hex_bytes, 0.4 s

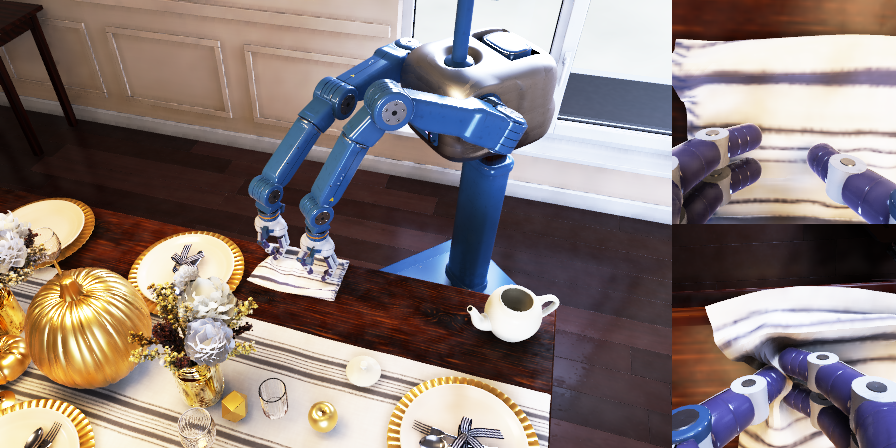R -206 1202 1174, 1 100 0, 95 -1 -30, 0, tips 0 -7 147, 12 5 148, -12 6 148. L -76 1188 1081, -3 100 1, -95 -3 31, 27, tips 0 23 146, 12 -21 146, -12 -21 147. Camera 1220, -1 68 73, 100 2 0

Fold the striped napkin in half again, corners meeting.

8077FC7DA7ED7FD808FFF80080080080080080080080080080A811831800800800C92800800800800800800800800800
